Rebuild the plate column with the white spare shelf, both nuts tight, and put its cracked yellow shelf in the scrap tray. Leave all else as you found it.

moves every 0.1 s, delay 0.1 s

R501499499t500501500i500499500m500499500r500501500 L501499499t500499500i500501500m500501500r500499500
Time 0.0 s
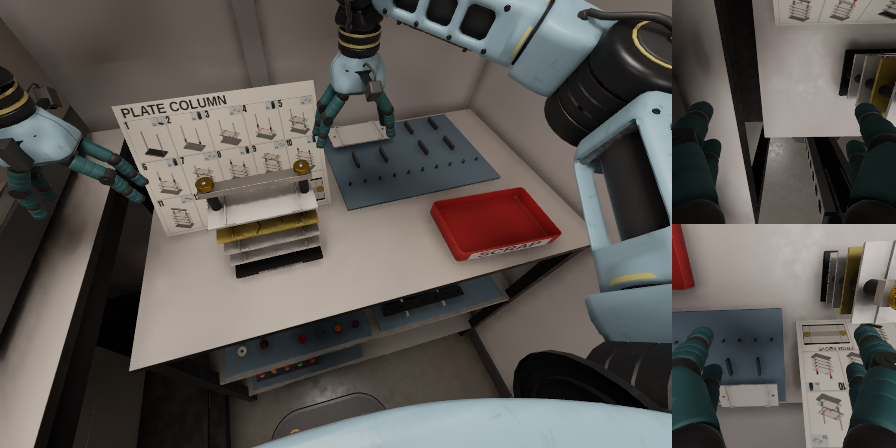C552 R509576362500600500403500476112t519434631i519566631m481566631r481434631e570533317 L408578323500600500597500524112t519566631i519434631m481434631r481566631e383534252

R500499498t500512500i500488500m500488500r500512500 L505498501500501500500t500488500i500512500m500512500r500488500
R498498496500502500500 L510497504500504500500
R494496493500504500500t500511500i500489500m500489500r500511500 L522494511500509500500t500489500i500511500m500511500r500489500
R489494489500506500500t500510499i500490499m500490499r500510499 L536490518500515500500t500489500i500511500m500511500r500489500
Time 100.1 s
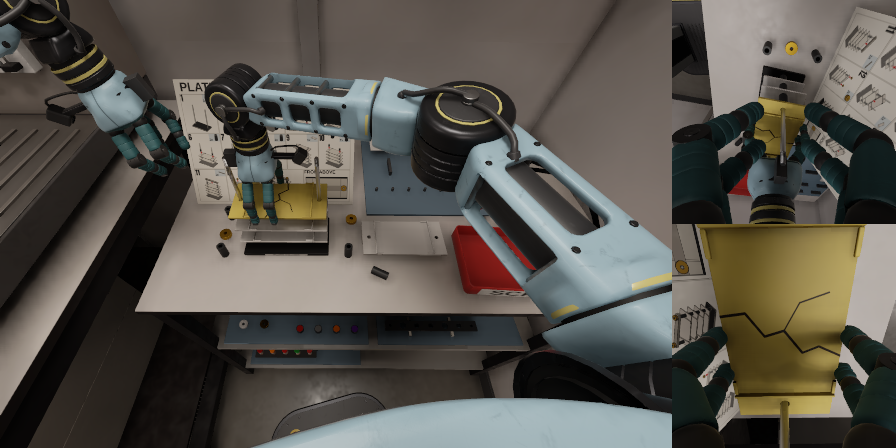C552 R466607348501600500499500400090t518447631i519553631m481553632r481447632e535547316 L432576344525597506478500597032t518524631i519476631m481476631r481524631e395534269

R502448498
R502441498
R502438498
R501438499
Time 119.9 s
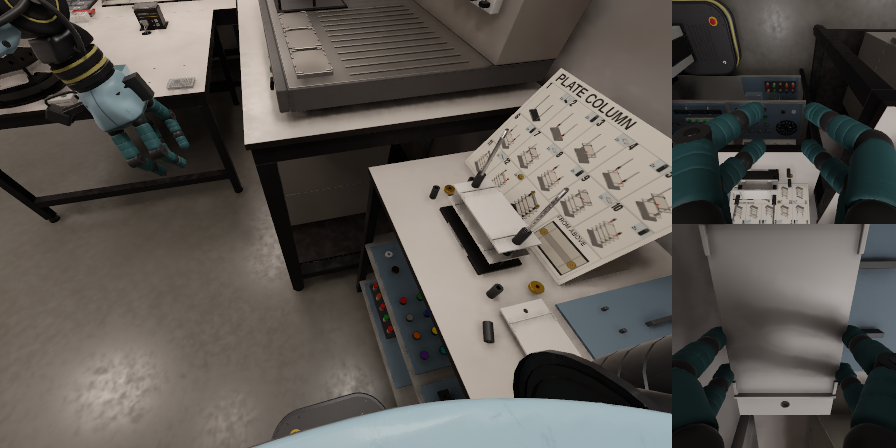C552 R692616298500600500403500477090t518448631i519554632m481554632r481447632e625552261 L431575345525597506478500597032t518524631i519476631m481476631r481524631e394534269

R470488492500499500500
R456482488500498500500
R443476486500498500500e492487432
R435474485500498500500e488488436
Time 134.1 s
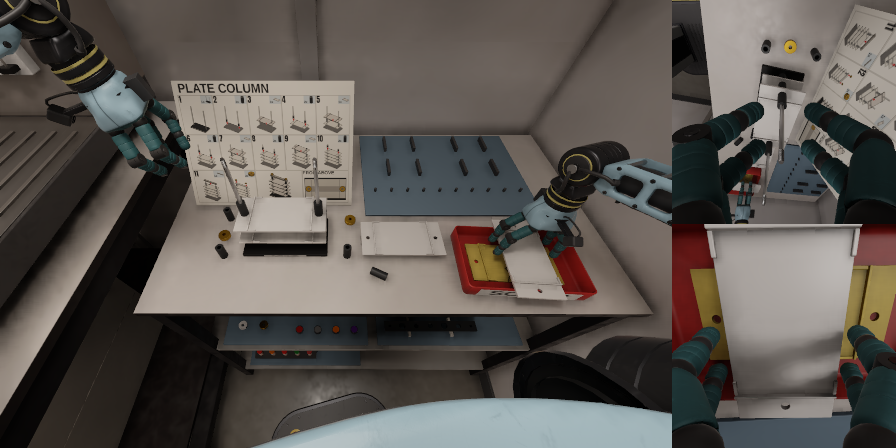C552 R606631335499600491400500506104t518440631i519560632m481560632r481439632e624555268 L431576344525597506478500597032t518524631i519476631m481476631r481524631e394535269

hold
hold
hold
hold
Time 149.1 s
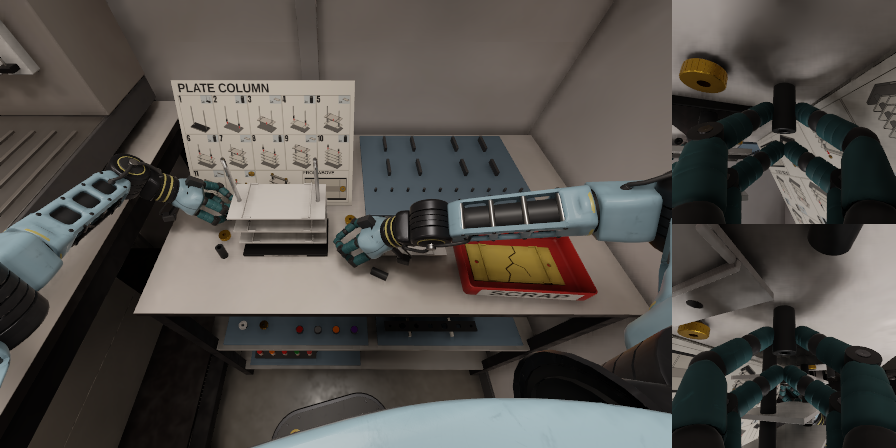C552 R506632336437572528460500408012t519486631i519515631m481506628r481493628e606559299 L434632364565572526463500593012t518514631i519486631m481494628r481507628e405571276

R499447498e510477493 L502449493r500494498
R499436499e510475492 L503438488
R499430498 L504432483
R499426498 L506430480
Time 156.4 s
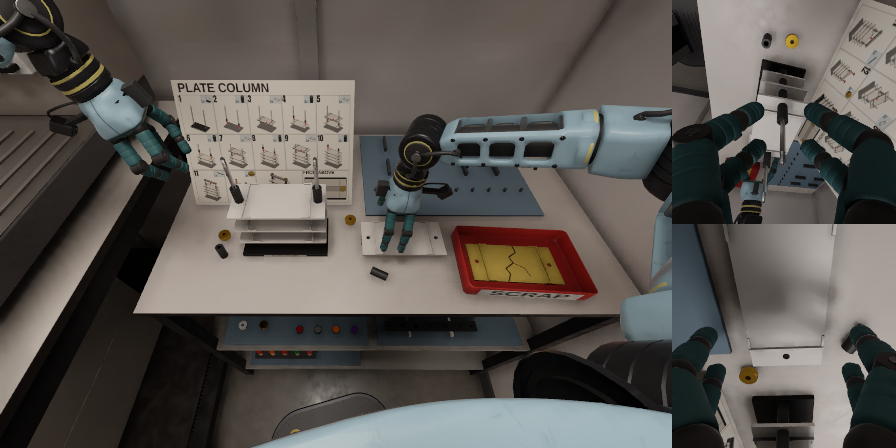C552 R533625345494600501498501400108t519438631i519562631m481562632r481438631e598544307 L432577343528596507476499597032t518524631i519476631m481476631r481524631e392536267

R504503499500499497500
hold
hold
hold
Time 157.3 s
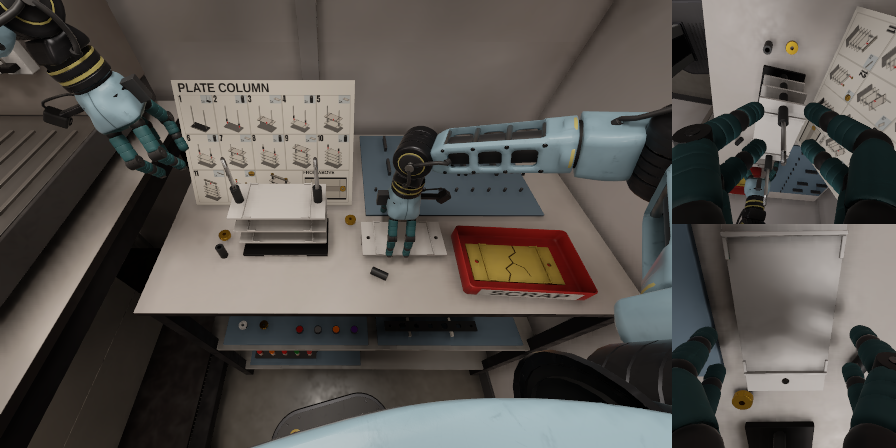C552 R535632346500600500500500400108t519438631i519562631m481562632r481438631e596546308 L431576343525597506477500597032t518524631i519476631m481476631r481524631e393535268

R500522499t500506500i500495500m500495500r500505500
R500513499501500500500t500512500i500489500m500489500r500511500
R500507499t500512500i500489500r500511500
Rt500505499i500490499m500490499r500510499
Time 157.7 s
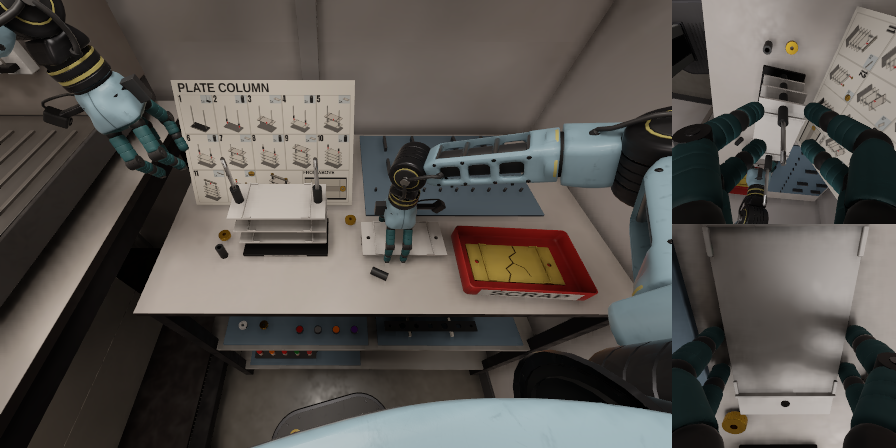C552 R535639345501600500501500400094t519446631i519556632m481556632r481444632e594549310 L431576343525597506477500597032t518524631i519476631m481476631r481524631e393535268

Rt500503501i500496501m500497501r500502501
Rt500511502i500485503m500486503r500513503
Rt500519502i500474502m500475502r500525502
Rt500520501i500470501m500471501r500529501
hold
R501497499
R501491498
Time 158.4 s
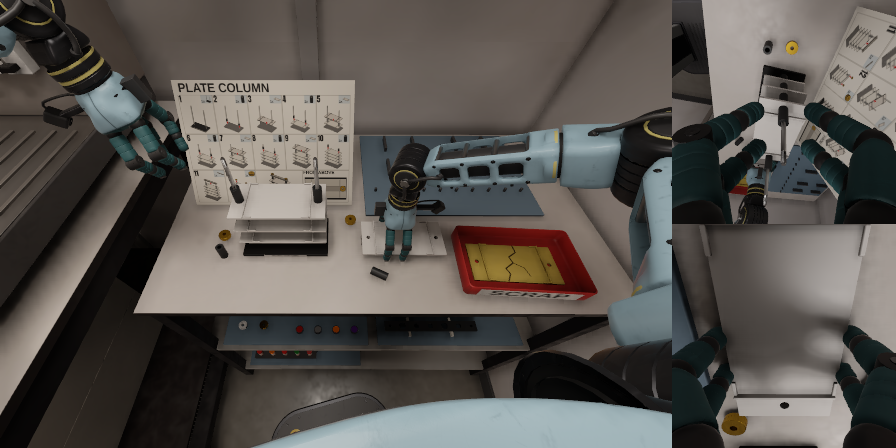C552 R535639346501600500501500400090t519448631i519554632m481554632r481447632e594549310 L431576343525597506477500597032t518524631i519476631m481476631r481524631e393535268

R500478498e504489497
R499462499e505484496
R495448499e504480496
R488438499e501477497
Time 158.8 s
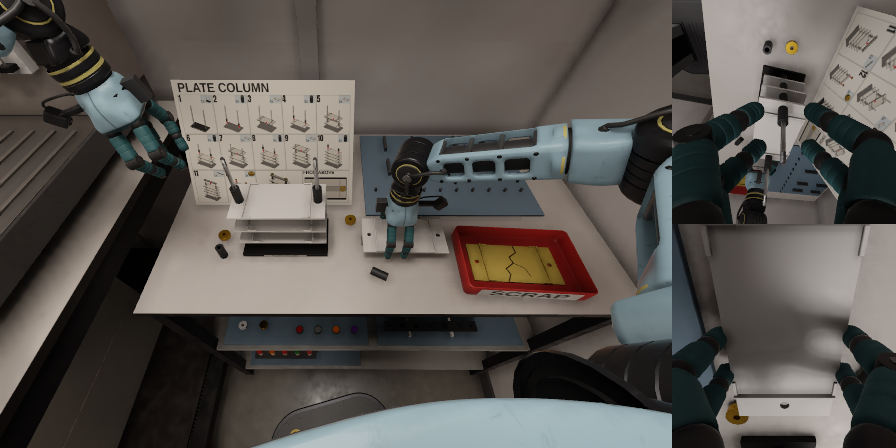C552 R535634345500600501501501400090t519448631i519554632m481554632r481447632e595547309 L431576343525597506477500597032t518524631i519476631m481476631r481524631e393535268

R482433500e495476500
R477430500e490474502
R475428500e486475504
R474428500e483473504
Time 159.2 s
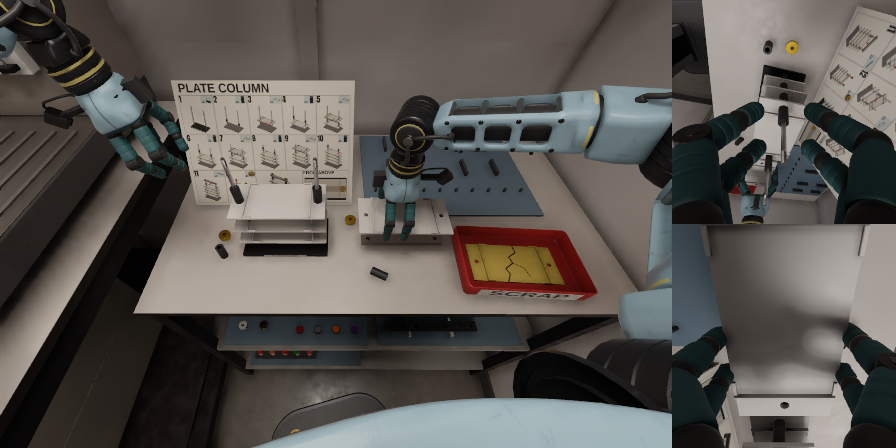C552 R531614346500600501501501400090t519448631i519554632m481554632r481447632e595540308 L431576343525597506477500597032t518524631i519476631m481476631r481524631e393535268

R475428500e481473504
R475428500e478472504
R472429500
R468432499
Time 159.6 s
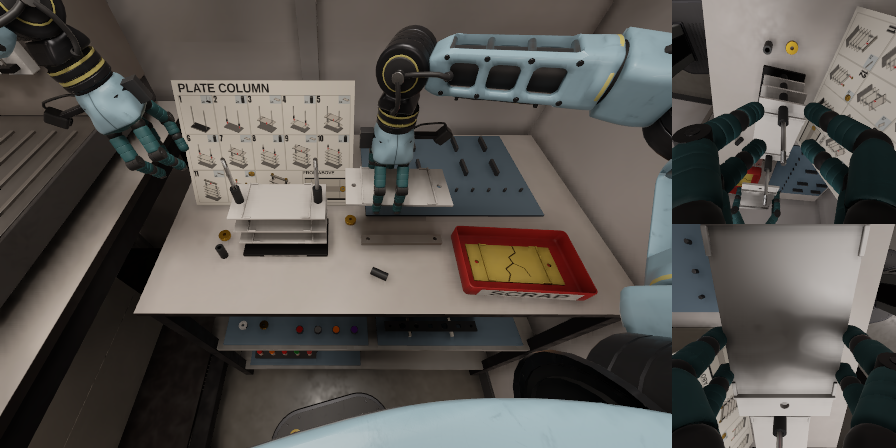C552 R523592346500600501501501400090t519448631i519554632m481554632r481447632e590531309 L431576343525597506477500597032t518524631i519476631m481476631r481524631e393535268

R458441500
R447455500
R437472500
R430490500
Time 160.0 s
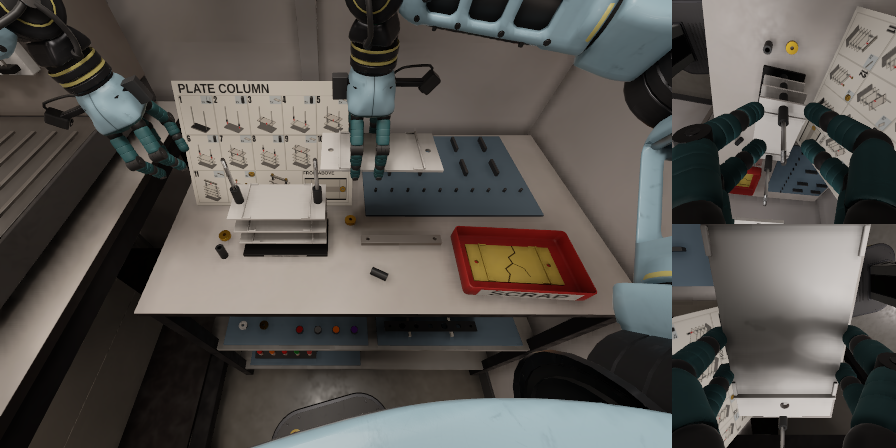C552 R511573347501600500501500400090t519448631i519554632m481554632r481447632e578524311 L431576343525597506477500597032t518524631i519476631m481476631r481524631e393535268

R428504500
R427512501
R429516501 L501499499
R432516501
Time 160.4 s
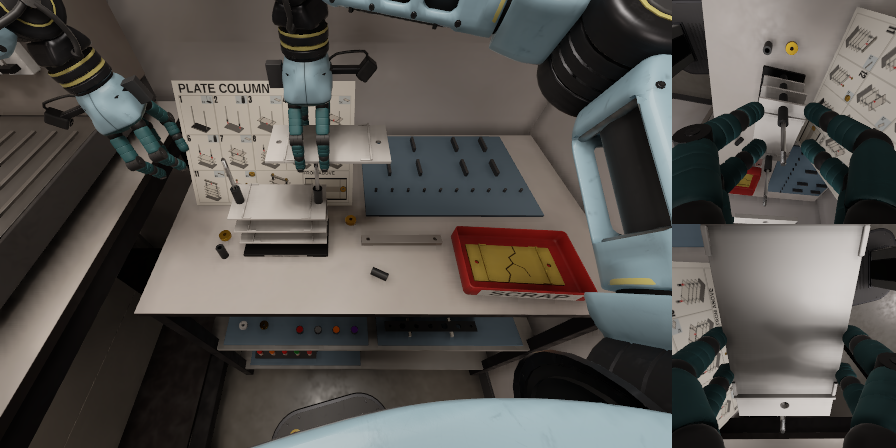C552 R489571347501600499501499400090t519448631i519554632m481554632r481447632e558523314 L431576343525597506477500597032t518524631i519476631m481476631r481524631e394535268

R442515500
R456512499
R473508499
R487504499
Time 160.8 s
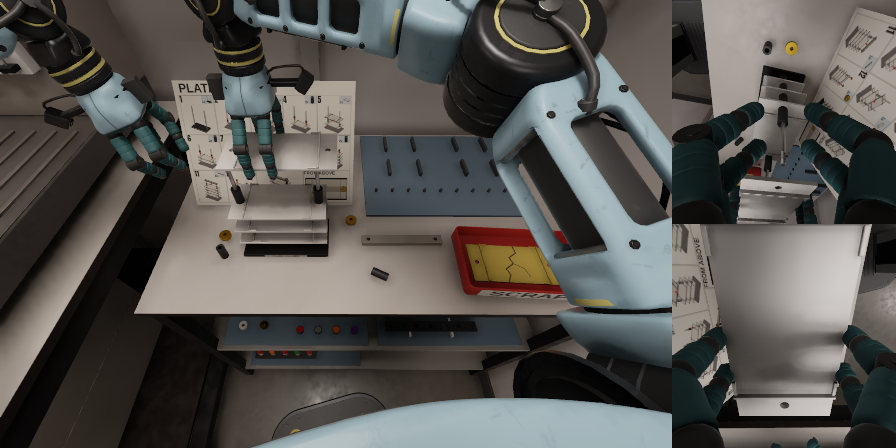C552 R469576347501600499501499400090t519448631i519554632m481554632r481447632e537527312 L432576343525597506477500597032t518524631i519476631m481476631r481524631e394535268

hold
hold
hold
hold
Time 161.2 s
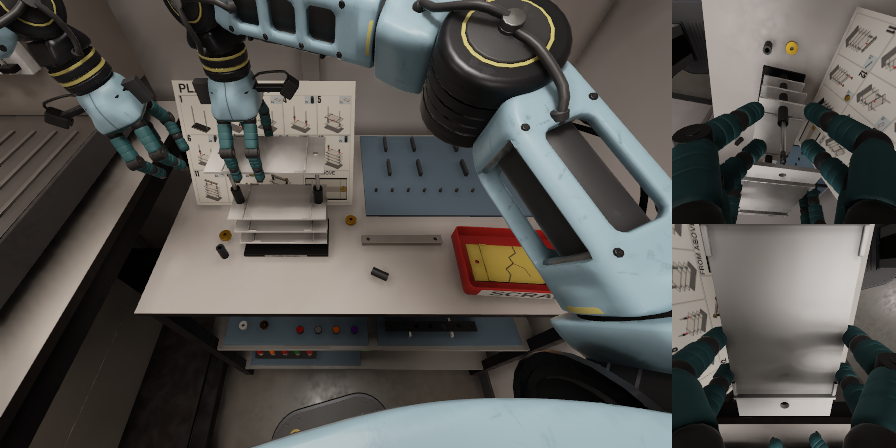C552 R465577348501600500501500400090t519448631i519554632m481554632r481447632e533528311 L432576343525597506477500597032t518524631i519476631m481476631r481524631e394535268

hold
hold
R503499499
R503499500
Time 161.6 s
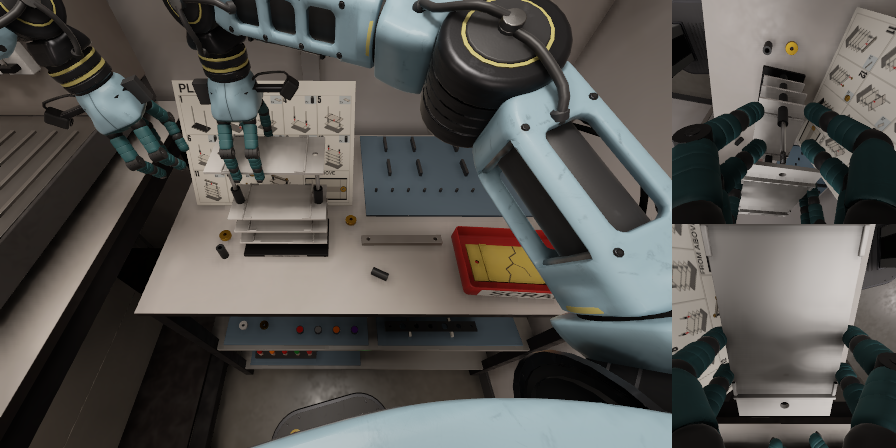C552 R465577348501600500501500400090t519448631i519554632m481554632r481447632e533528311 L431576343525597506477500597032t518524631i519476631m481476631r481524631e394535268

hold
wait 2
Rr500526501
R502501498
R502503498500500499500
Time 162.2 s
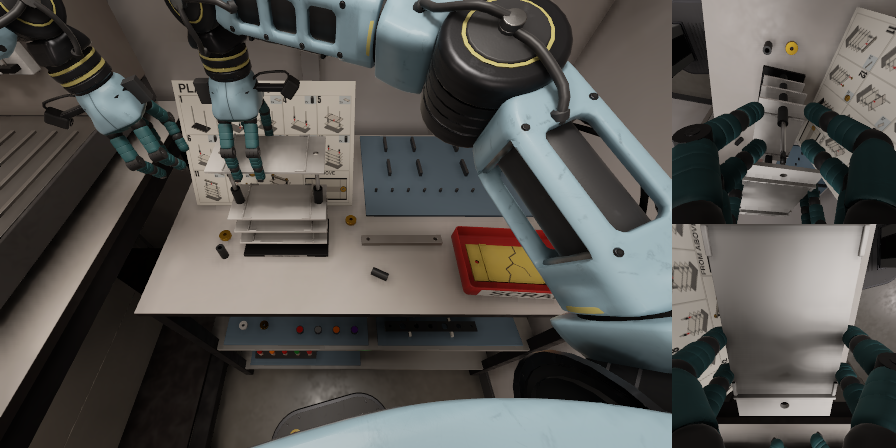C552 R466577348501600500501500400090t519448631i519554632m481554632r481447632e533528311 L431576343525597506477500597032t518524631i519476631m481476631r481524631e394535268

R502505498
R502506498
R502507498
R502507499
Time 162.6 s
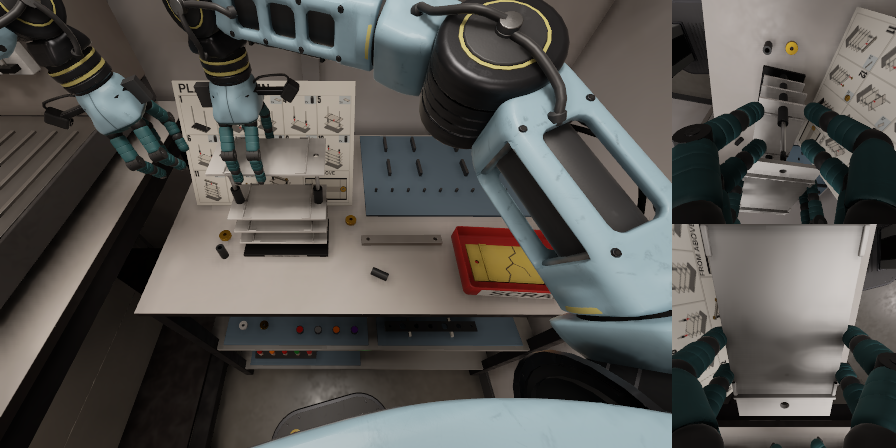C552 R466578348502600500501500400090t519448631i519554632m481554632r481447632e533529311 L431576343525597506477500597032t518524631i519476631m481476631r481524631e394535268

hold
hold
R502500499500500500500
hold
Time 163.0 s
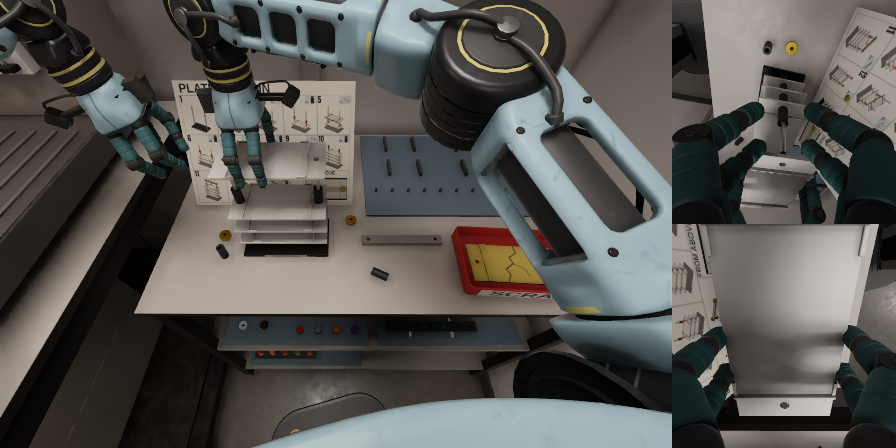C552 R466580348502600500501500400090t519448631i519554632m481554632r481447632e533529312 L431576343525597506477500597032t518524631i519476631m481476631r481524631e394535268

hold
R502504498
R502511498
R502523499
R502532499
R502537499
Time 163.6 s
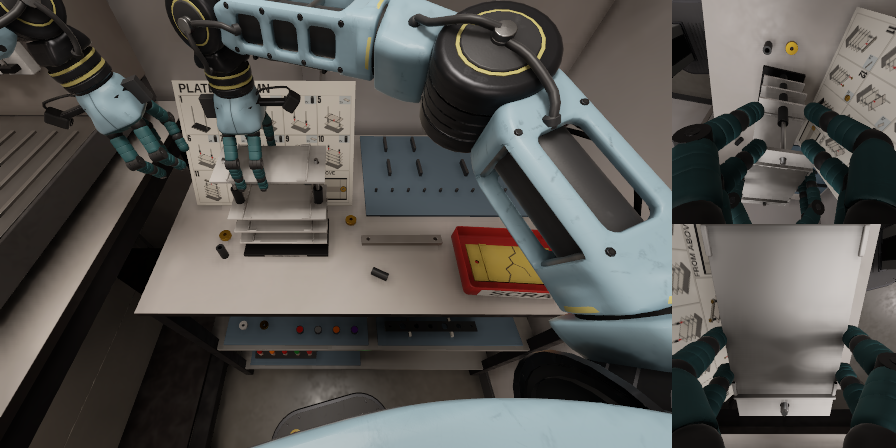C552 R466583348502600500501500400090t519448631i519554632m481554632r481447632e534531312 L431576343525597506477500597032t518524631i519476631m481476631r481524631e394535268

R502535499
R502528498500500500500
R502519498t500514501i500478501m500478501r500519501
R502511498t500505501i500493501m500493501r500506501
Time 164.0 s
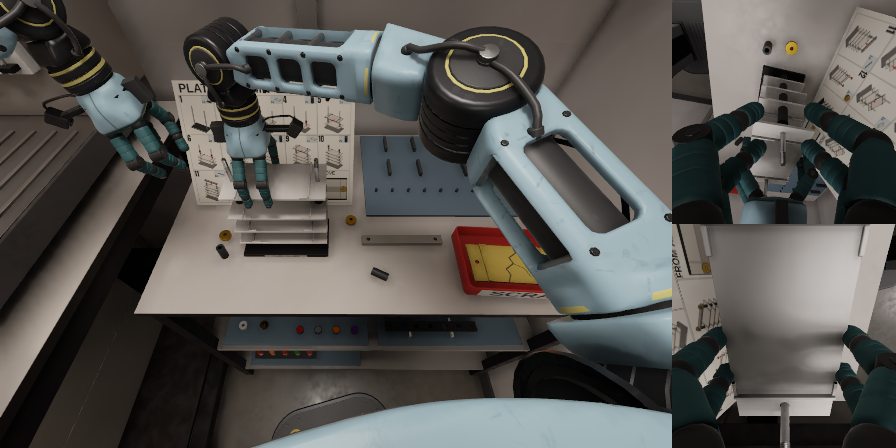C552 R466595348502600500501500400090t519448631i519554632m481554632r481447632e534535314 L432576343525597506477500597032t518524631i519476631m481476631r481524631e394535268

Rt500499500i500501500m500501500r500499500
Rt500497500i500503500m500503500r500497500
Rt500495500i500505500m500505500r500495500
Rt500492500i500507500m500508500r500492500
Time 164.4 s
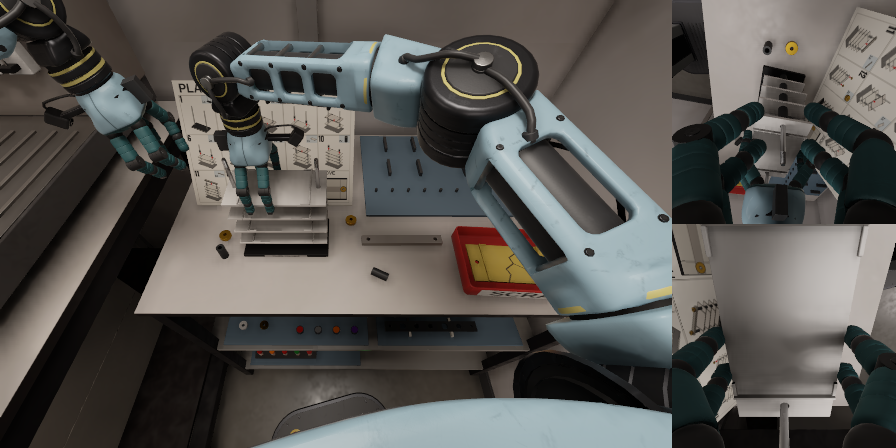C552 R466597347502600500501500400094t519446631i519556631m481556632r481445632e534537314 L431576343525597506477500597032t518524631i519476631m481476631r481524631e394535268

Ri500504500m500505500r500494500
Rt500497500m500502500r500497500
Rr500500499
hold
Rm500500499
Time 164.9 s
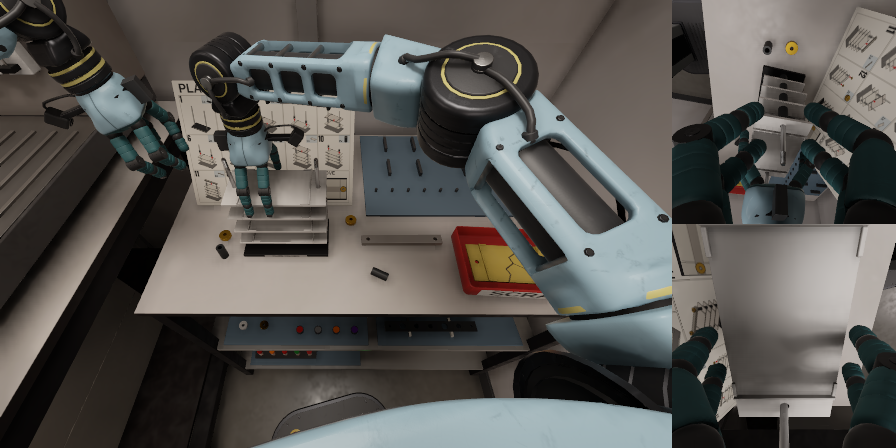C552 R466597348502600500501500400107t519438631i519561631m481561632r481439632e534537314 L431576343525597506477500597032t518524631i519476631m481476631r481524631e394535268

hold
hold
R501492499 L502501498t500498499i500504499m500503499r500496499
R501483499 L502503498t500494499i500509498m500508498r500491498
R501465499e495484494 L501507497500499499500t500498499i500503499m500503499r500497499
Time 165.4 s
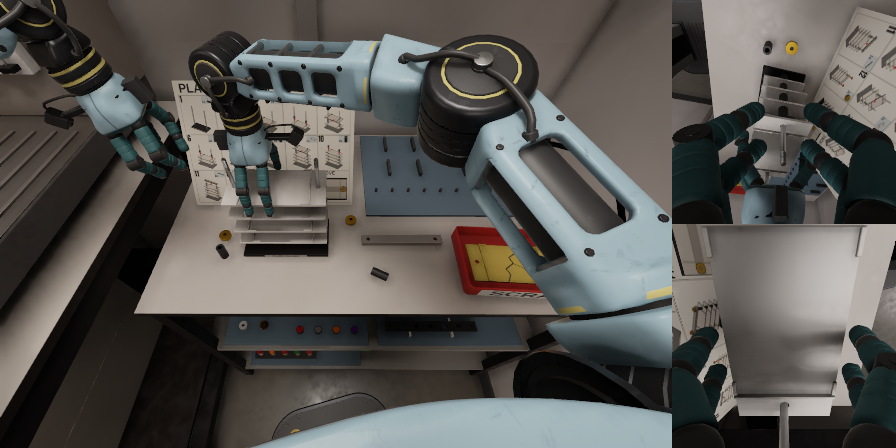C552 R466597348502600500501500400107t519438631i519561631m481561631r481439631e534537314 L432576343525597506477500597029t518523631i519477631m481477631r481522631e394535268

R502450499 L501510496501499498500t500495499i500507498m500507498r500493498
R502439499 L501516495501498496500t500502501i500497501m500497501r500504501
R503436497t500506500i500495500m500493500r500506500 L501520494501498496500
R510448490500502500500t500512500i500489500m500487500r500512500 L501525494502498495500
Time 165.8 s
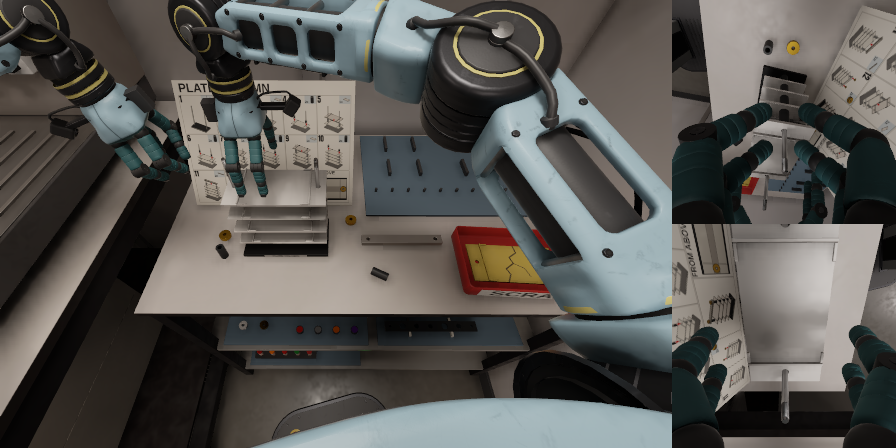C552 R466581348502600500501500400106t519439631i519561631m481561631r481439631e533530312 L432580342528596507476500597022t518520630i519482630m481481630r481518630e392537266

R519463482500503501500t500512500i500489500m500487500r500512500 L501529493502498494500i500497501
R534480470500506502500t500511500i500489500m500488500r500512500 L501532492502497493500
R546492460500508502500t500511500i500490500m500488500r500512500 L502533492502497493500
R555504454500511503500t500511500i500489500m500487500r500512500 L502534492502496493500
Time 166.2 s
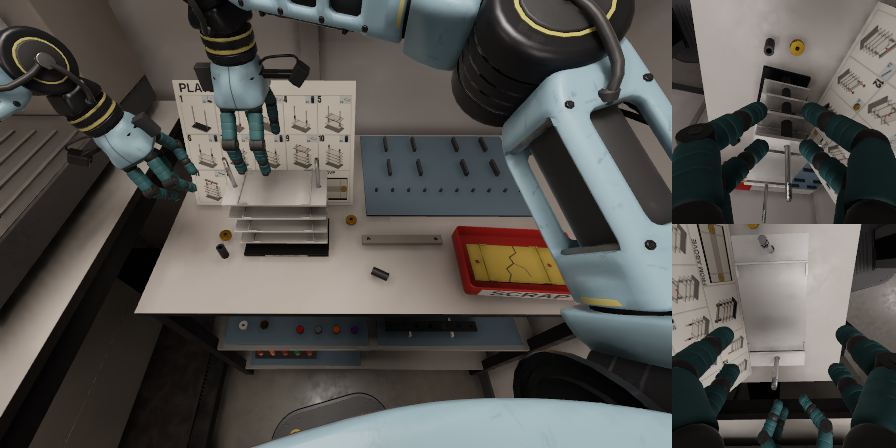C552 R472570342500600501497501400080t519453631i519549632m481547631r481452631e540523311 L432589341534594510473499596027t518522631i519478631m481478631r481522631e389542263

R559514454500512503500t500511500i500489500m500488500r500512500 L501534491502497493500
R557530462499512503500t500511500i500490500m500488500r500512500 L501535491502497493500
R553544472499512502500t500512500i500489500m500488500r500512500 L500535491502497493500
R548556482499512502500t500512500i500489500m500488500r500512500e551517498 L500535492503497493500
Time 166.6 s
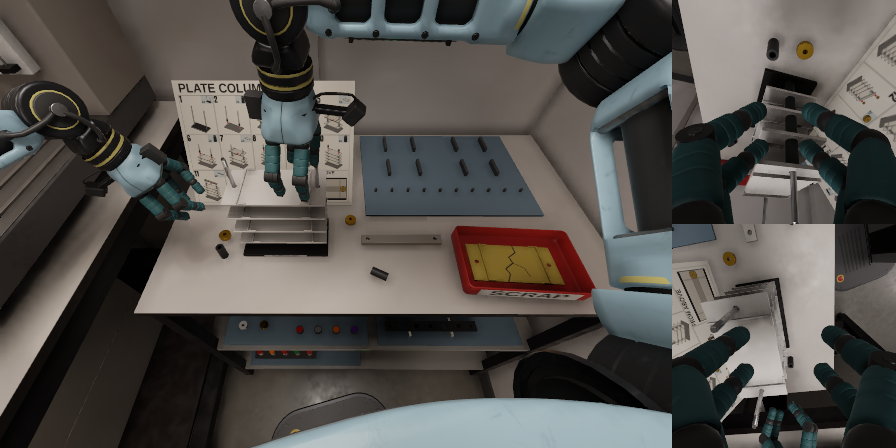C552 R488575330497600503484502401055t519466631i519537632m481534631r481466631e563519313 L432600339540591513470499595027t518522631i519478631m481478631r481522631e385547259

R545563489499512502500t500505500i500488500m500494500r500511500e544521498 L500535493503496493500
R543566492499512502500t500506500i500493500m500495500r500506500e540525498 L500534492503497493500
R541566494499511503500i500494500m500496500r500504500e537527497 L500533492502497493500
R541566494500511503500t500503499i500496499m500496499r500504499e533529496 L501530492502497493500
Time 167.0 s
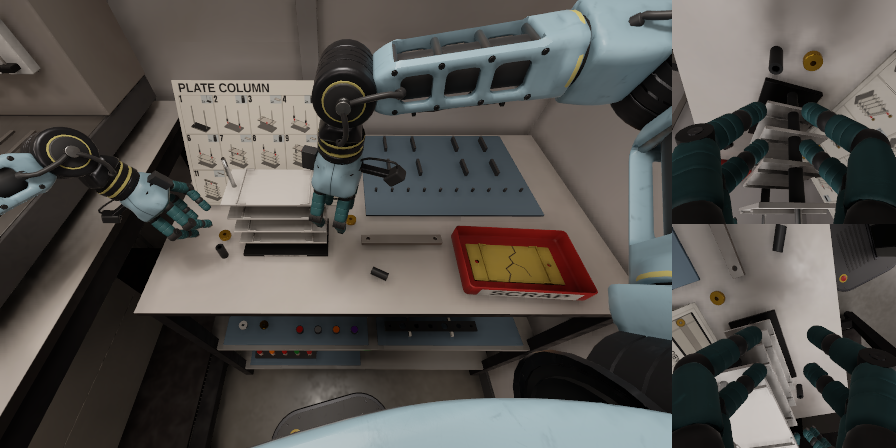C552 R502594326495600503471501404035t519476631i519526632m481525631r481477631e578525312 L432611336546587517466499594027t518522631i519478631m481478631r481522631e383553255

R540566495501511503500t500508497i500487496m500487496r500513496e532528494 L501527493502497494500
R539564495501511502500t500501500i500497500m500499500r500501500e530526493 L501522494502497495500
R536559494500510502500t500499501r500498501 L500518495501498496500
R529547495500508502500 L500513496
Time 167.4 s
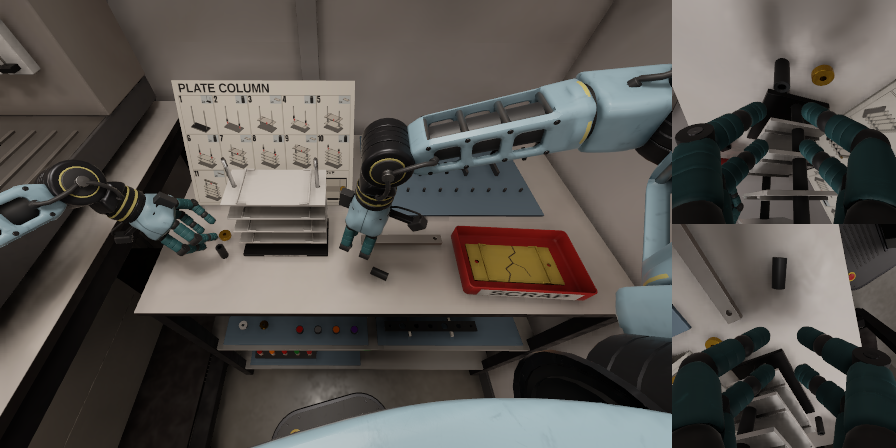C552 R515615326492600504460501408022t519481630i519519630m481518630r481483630e589534310 L432620335552583520464500593027t518522631i519478631m481478631r481522631e381557252

R521534496500506501500 L500509497
R513519497i500501500
R506509498r500499500
hold
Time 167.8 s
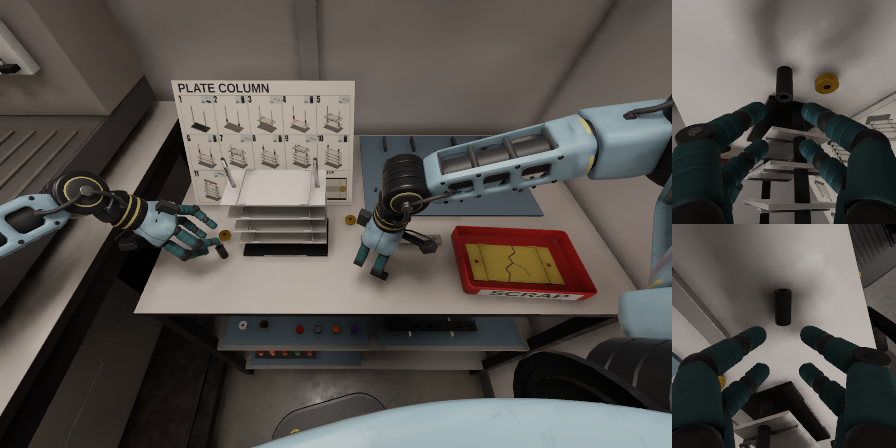C552 R521626325491599504454500411027t519478631i519521631m481522631r481479631e595540308 L432623334553582521463500593027t518522631i519478631m481478631r481522631e381559251

R501500500501500500500
hold
hold
hold
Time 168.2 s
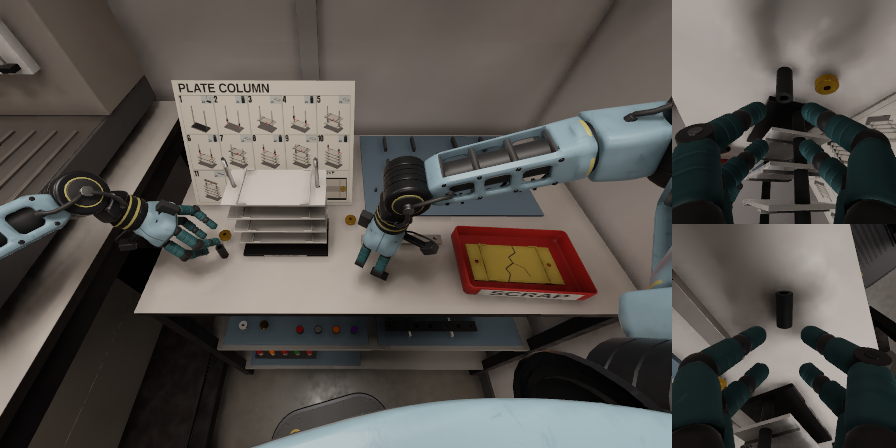C552 R521626325491599505454500411027t519478631i519522631m481522631r481478631e595540308 L432623334553582521463500593027t518522631i519478631m481478631r481522631e381559251

R500506499 L503505500501500499500
R499513499 L506511502
R499525499 L511522504
R499532500e492522507 L515528505
R499531500e494522506 L514527505
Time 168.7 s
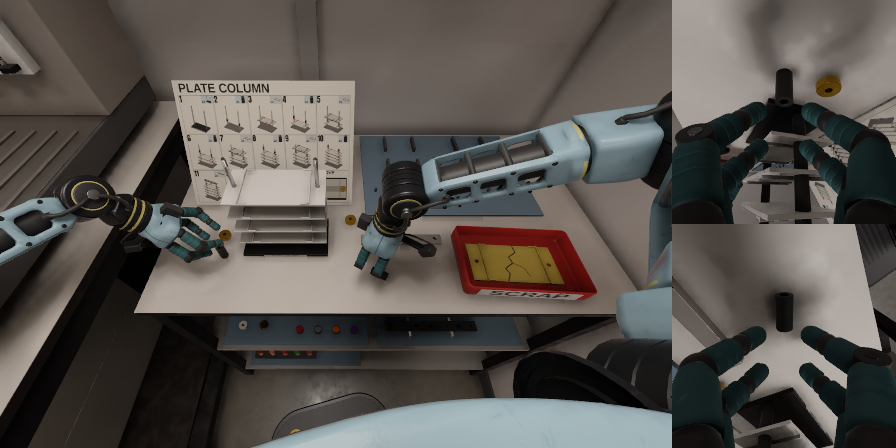C552 R521630325491599505454500411027t519478631i519522631m481522631r481478631e594542309 L433626335554582521463500593027t518522631i519478631m481478631r481522631e382560253

R500524500t500506500i500494500m500494500r500506500 L511521503t500494500i500506500m500505500r500495500
R500514499m500490500 L507512501501499500500t500498500i500502499m500501500r500498500
R501508498t500506500m500495500 L505507499t500495499i500508498m500506499r500493499
Rt500506500i500494500m500495500r500506500 Lt500495500i500505500m500504500r500495500
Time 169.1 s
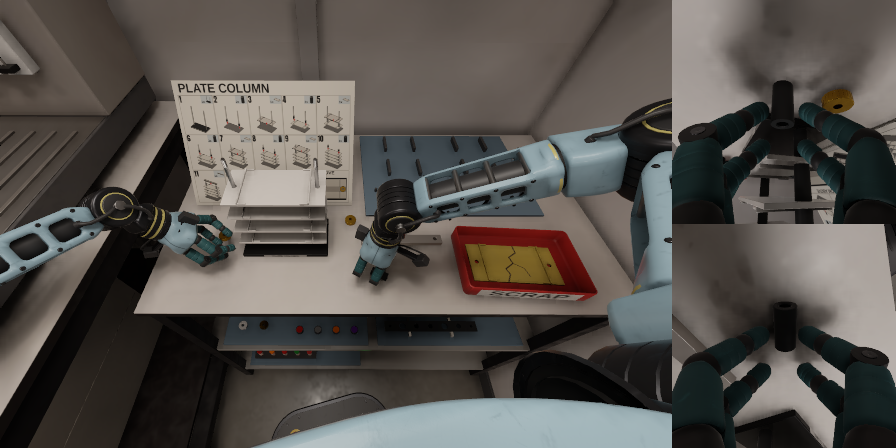C552 R521639325491599505454500411020t519482631i519518631m481518631r481482631e592548310 L437633336554582521463500593021t518519631i519481631m481480631r481520631e384564255

Rt500501500i500498500m500499500r500502500 L501501499
Rt500504498i500493498m500493498r500506498 Li500503501m500503501r500496501
Rt500508496i500488494m500489495r500510495 Lt500502500i500498500m500503501r500496500
Rt500510496i500485493m500486494r500513494 Lm500504501
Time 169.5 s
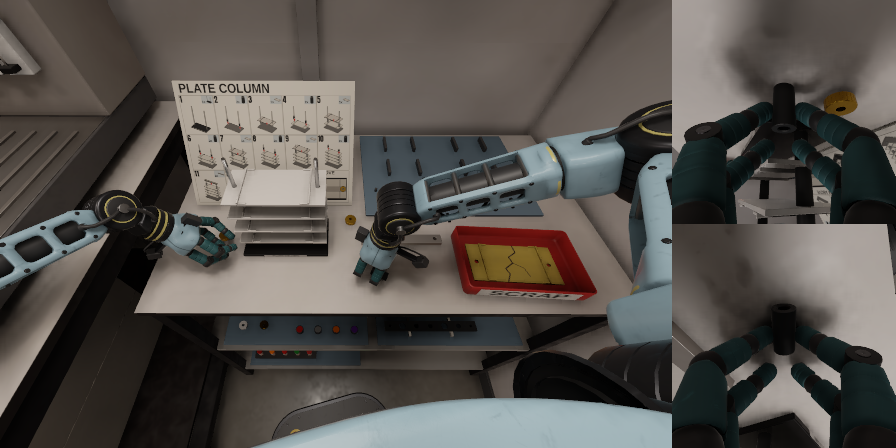C552 R521639325491599505454500411015t519485631i519516632m481513631r481486631e592548311 L437634337554581522462499593015t518515631i519484631m481484631r481515631e384564256

Lt500496499i500505498m500503499r500497499
Ri500485494 Lt500491498i500512497m500507497r500493497
Rt500509497 Lt500488496i500517494m500511494r500488494
R500499499 Lm500511495r500489495
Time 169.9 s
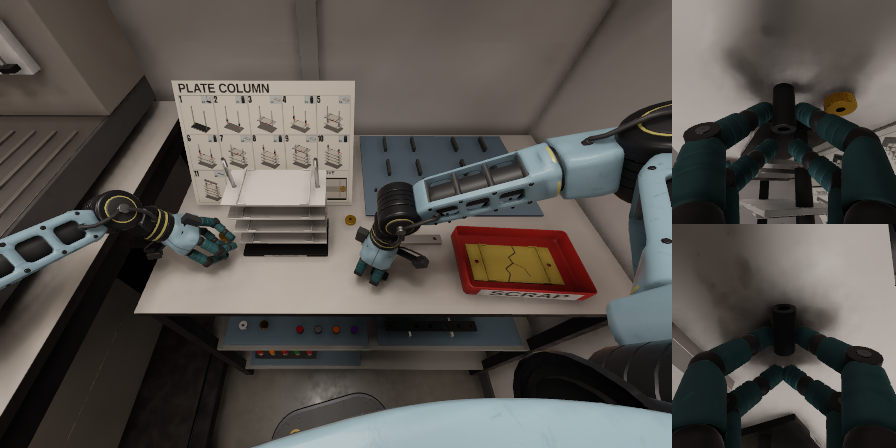C552 R521639325491599505454500411012t519486631i519514630m481505628r481493628e592548311 L437634337554581522462500593014t518515631i519485631m481488630r481511630e384564256

R500493499 L501497499t500489496i500517493r500492496
R500485499 L501494499t500490496
R500471499 L500489499
R500458499 L500483499
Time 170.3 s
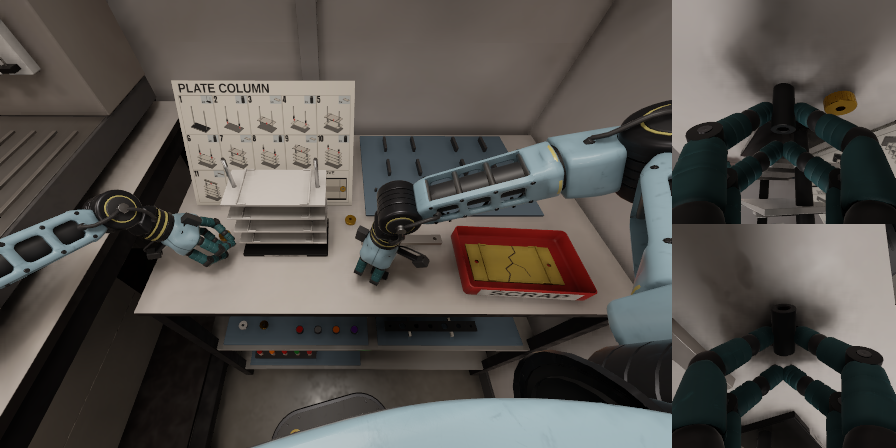C552 R521638325491599505454500411012t519486631i519514630m481505628r481493628e593548310 L437634336554581522462500593012t518514631i519485631m481493628r481506628e384564255

R500449500500500501500 L500476499
R500447500500500502500 L501471499e497487499
R498453502501499505500 L501467499e497483500
R496462504502497509500 L500463499e497484499
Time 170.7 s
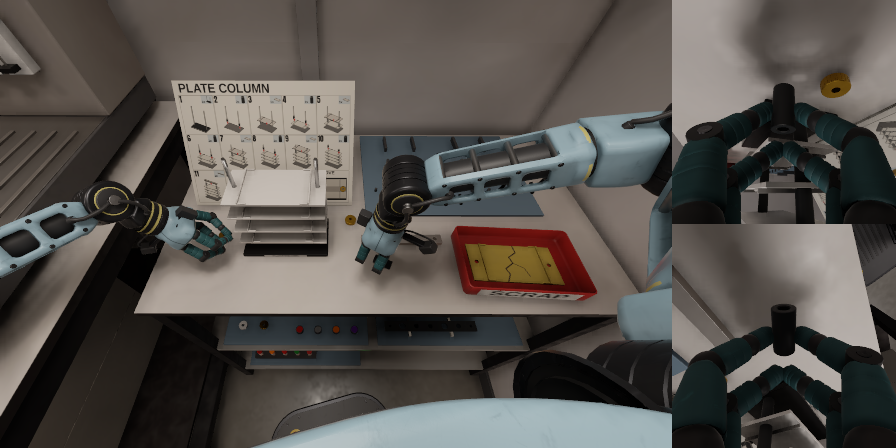C552 R521624325490599505454500411012t519486631i519514630m481505628r481493628e597543307 L437628336554581522462499593012t518514631i519485631m481493628r481506628e383561255

R493468506503496515500 L500460499
R491471508504495520500 L500459499
R490471509505495522500 L501458499
R490470509506494523500 L501458499
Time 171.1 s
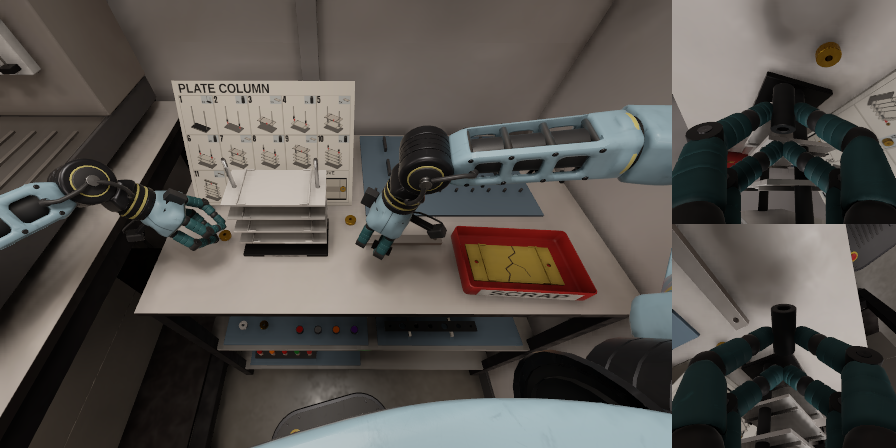C552 R518613327477597507457497410012t519486631i519514630m481505628r481493628e603541302 L437616336553581522462499593012t518514631i519485631m481493628r481506628e382556253

R490470510506494524500 L501457499
R489470510506494524500 L501457499
R489470510506494525500 L500458499
R489471510506495524500 L500457500
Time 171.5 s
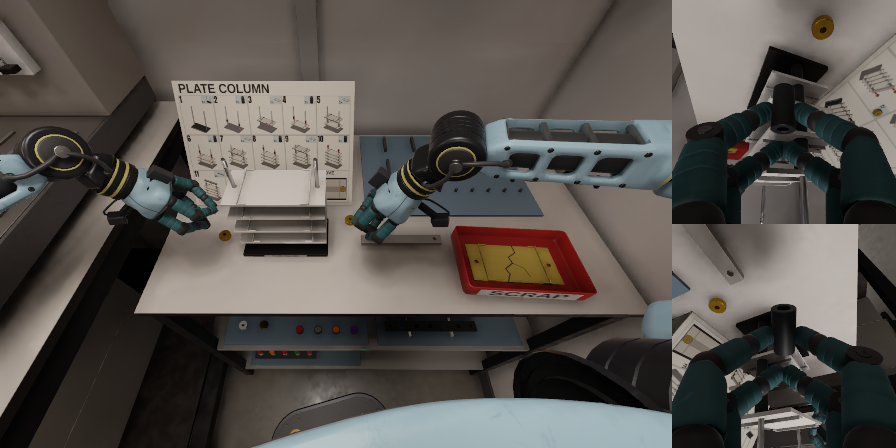C552 R515604330456589510464493407012t519486631i519514630m481505627r481493628e610544295 L437604337553581522462499593012t518514631i519485631m481493628r481506628e381552252

R489471510506495524500 L500458499
R489471510506495524500 L500457499499500500500
R489471510506494524500 L500457499
R489471510506494525500 L501458499
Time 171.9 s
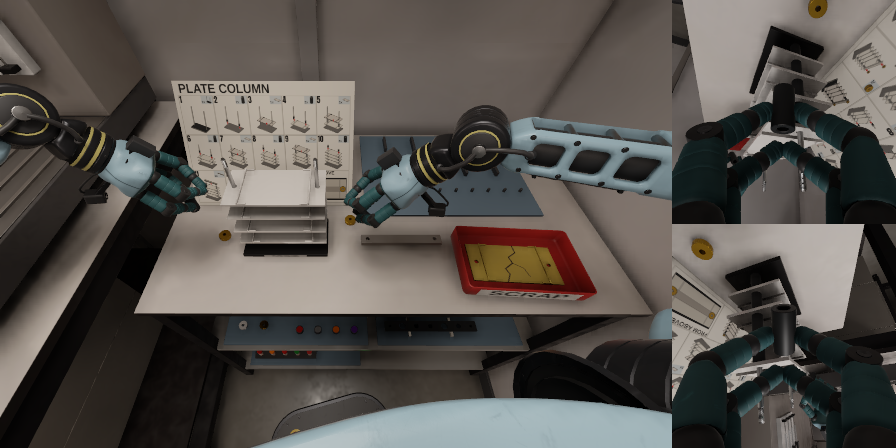C552 R511595333434574512472490405012t519486631i519514630m481505627r481493628e615547290 L437591337554581522462499593012t518514631i519485631m481493628r481506628e381548252

R489471510506494525500 L503459500e505483507
R489471511507495525500 L505462502500500501500
R489471511506495524500 L508467505
R489471511506495524500 L513473509
